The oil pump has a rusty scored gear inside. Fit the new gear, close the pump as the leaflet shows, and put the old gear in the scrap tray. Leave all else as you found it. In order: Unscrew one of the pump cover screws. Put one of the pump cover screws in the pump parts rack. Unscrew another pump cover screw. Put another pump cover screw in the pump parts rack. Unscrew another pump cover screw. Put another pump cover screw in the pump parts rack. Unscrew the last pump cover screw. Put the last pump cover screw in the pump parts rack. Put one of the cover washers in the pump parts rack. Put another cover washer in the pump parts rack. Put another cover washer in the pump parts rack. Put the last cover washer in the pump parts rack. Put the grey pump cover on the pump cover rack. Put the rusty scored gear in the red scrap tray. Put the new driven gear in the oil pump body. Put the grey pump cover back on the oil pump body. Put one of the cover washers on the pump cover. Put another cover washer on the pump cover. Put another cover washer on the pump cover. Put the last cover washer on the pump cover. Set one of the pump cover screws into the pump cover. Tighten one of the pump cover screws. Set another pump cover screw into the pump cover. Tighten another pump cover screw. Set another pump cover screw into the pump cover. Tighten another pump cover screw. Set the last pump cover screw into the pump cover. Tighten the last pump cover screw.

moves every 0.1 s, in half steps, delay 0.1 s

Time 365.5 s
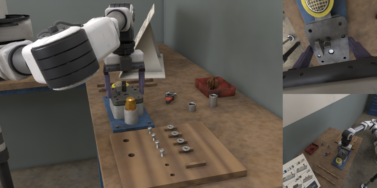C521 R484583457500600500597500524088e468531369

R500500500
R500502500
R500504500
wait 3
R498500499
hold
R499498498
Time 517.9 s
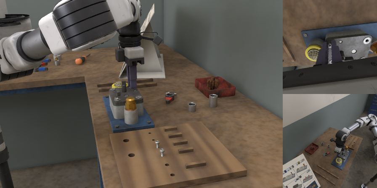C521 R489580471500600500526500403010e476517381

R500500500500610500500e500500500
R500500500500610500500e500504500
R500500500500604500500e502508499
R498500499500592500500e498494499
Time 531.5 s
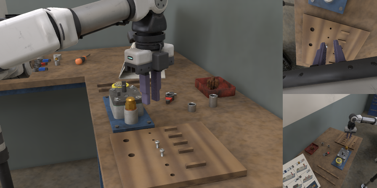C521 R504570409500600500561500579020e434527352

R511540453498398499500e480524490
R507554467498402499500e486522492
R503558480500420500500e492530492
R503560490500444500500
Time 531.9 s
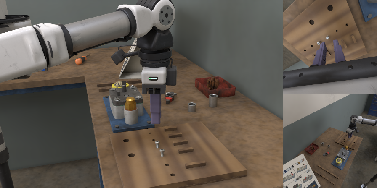C521 R506579400500600500494500600020e431533350

R502550499500470500500
R500538500
R500524500
R500512500
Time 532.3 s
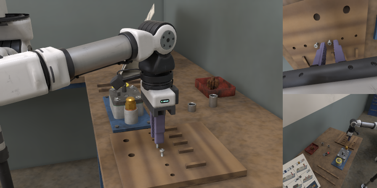C521 R506589399500600500475500597020e431538350

hold
R500500500
hold
hold
R500500500500500500480
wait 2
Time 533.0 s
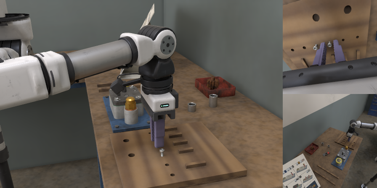C521 R506590399500600500475500597020e431538350

hold
hold
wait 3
R500496500
R501490498
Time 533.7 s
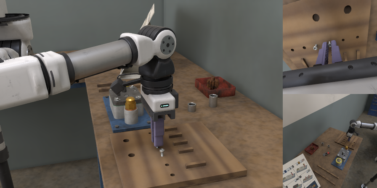C521 R506590399500600500475500597010e431538350

R501480498
R501468498
R500458500
R498448501500498500500
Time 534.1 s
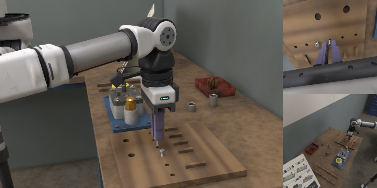C521 R506583399500600500475500597010e431535350

R496438505500494500500
R492432512500486500500
R481434530500476500500
R470440548500470500500
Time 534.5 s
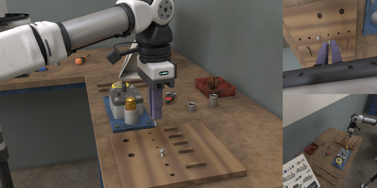C521 R504570402500600500465500594010e432529351

R463458564500466500500
R461476574499464502500
R459488580499464502500
R458494582500466500500
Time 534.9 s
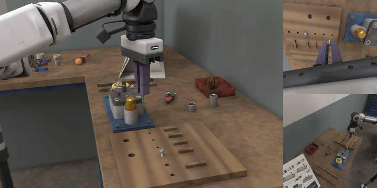C521 R497563417500600499443501582010e437526353

R458498582502466501500e537490517
R460500582502464501500e542488520
R458500582501464502500e549488524
R458498582500466500500
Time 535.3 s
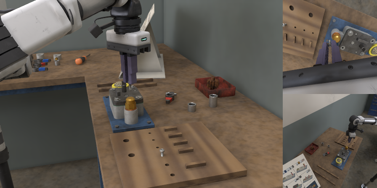C521 R489563433501600499426501567010e443524356

R460500582500466500500
R462500583502466501500
R462498583501466502500e565480549
R463500581502464501500e565476556
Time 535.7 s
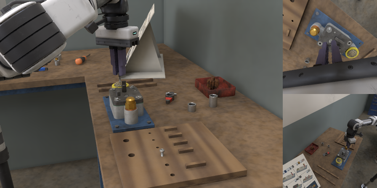C521 R480563453500600500410500543010e460519366

R465508573500464500500e562484555
R472520563500466500500e554496551
R483534539502474501500e539512532
R493540519502482501500e523520513
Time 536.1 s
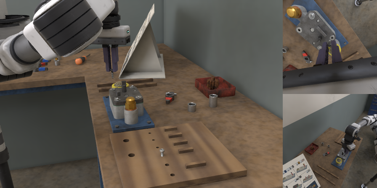C521 R475566465500600499403501522010e469517375

R498538506502490501500
R500532500
R500518500
R500510500
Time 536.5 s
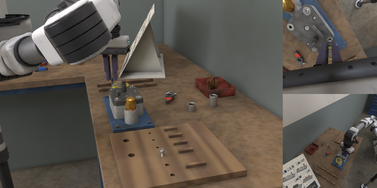C521 R474573466500600500401500516010e473521376

hold
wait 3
R500502500
hold
R500504500
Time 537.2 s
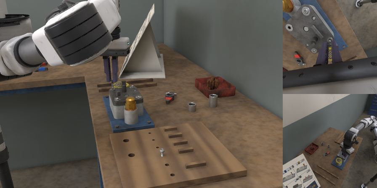C521 R474574467500600500401500516010e473522376

hold
hold
hold
R499500502
hold
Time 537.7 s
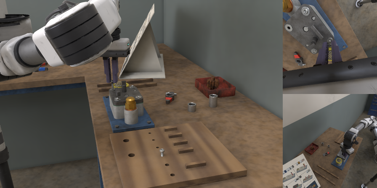C521 R474574467500600500401500516010e473522376

hold
R500502500
hold
hold
hold
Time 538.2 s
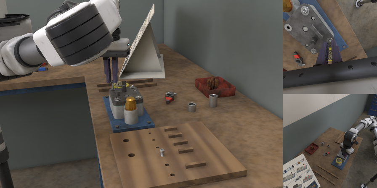C521 R474575467500600500401500516010e473522376

R500502500
R500504500
R500506500
hold
R500502500
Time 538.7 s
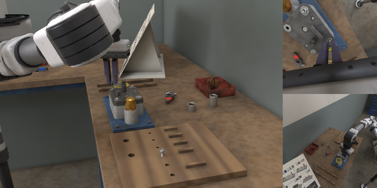C521 R474576467500600500401500516010e474523376

hold
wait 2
R500504500
R498506499
R498508499
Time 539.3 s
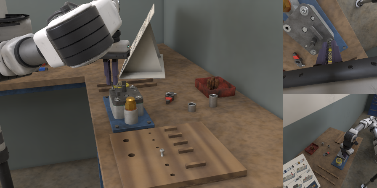C521 R474576467500600500401500516010e474523376

R500508500
R500508500
R500506500
R502506501
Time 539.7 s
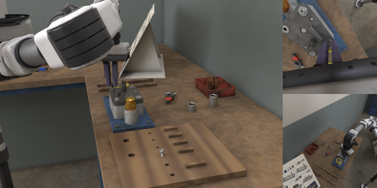C521 R474578467500600500401500516010e474523376

R502508501
R501508502
R500506500
hold
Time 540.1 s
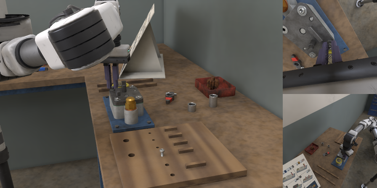C521 R474579467500600500401500516010e474524376

hold
R500504500500512500500
R499504502500526500500
R499504502500546500500
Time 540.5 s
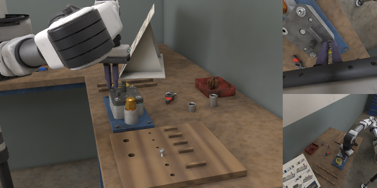C521 R474579467500600500403500525010e474523376

R499504502500568500500e485462502
R499504502500588500500e481452503
R500504500500602500500e491480502
R500504500500610500500e498498499
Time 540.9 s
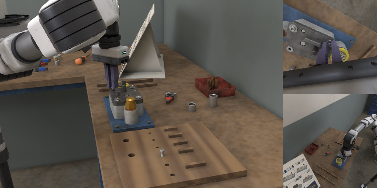C521 R474579467501600499427501568010e471517377

R499504502502612501500e504508499
R499504502502610501500e500498500
R499504502502610501500e500502500
R499504502502612501500e498498499
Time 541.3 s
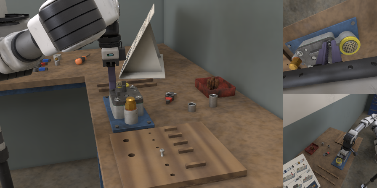C521 R474579466500600499508501600010e471516377

R499504502502612501500e500502500
R499504502500610500500e504510499
R499504502500610500500e500506500
R499504502502610501500e501502498
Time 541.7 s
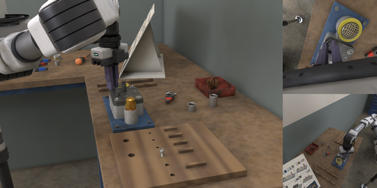C521 R474579466500600499577501564010e471516377

R499504502502612501500e499498498
R499504502500612500500e500500500
R499504502500610500500e498498499
R499504502500610500500e504510499
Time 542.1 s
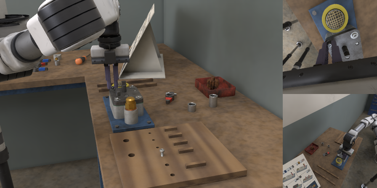C521 R474579466500600499599500489010e471516377

R499504502501610498500e501498498
R499502502501610498500e501504498
R500502500500612500500e496494499
R500502500502612501500e501504498
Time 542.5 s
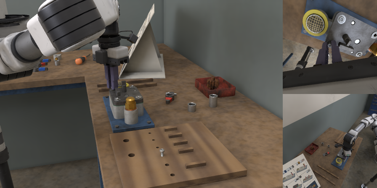C521 R474579467500600500561500421010e471516377

R500502500500610500500e501500498
R500502500500608500500e504506501
R500502500500610500500e499498502
R500502500500610500500e500500500
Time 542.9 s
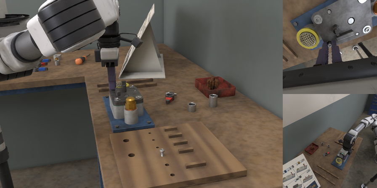C521 R474579467500600500496500400010e471516376

R500502500500608500500e498494501
R500504500500598500500e502504501
R500504500500584500500e499496502
R500504500500564500500e495488503
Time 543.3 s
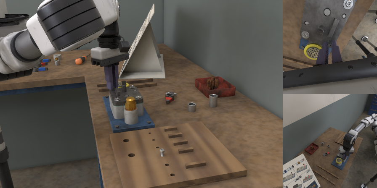C521 R474579467500600500425500434010e471516377

R500504500500542500500
R500504500500520500500
hold
hold
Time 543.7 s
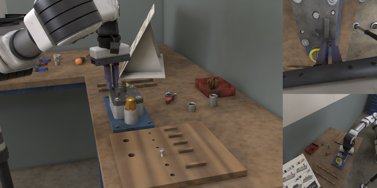C521 R474579467501600500413500450010e470513377

R500504500500500500515
R500504500500500500505
hold
hold
hold
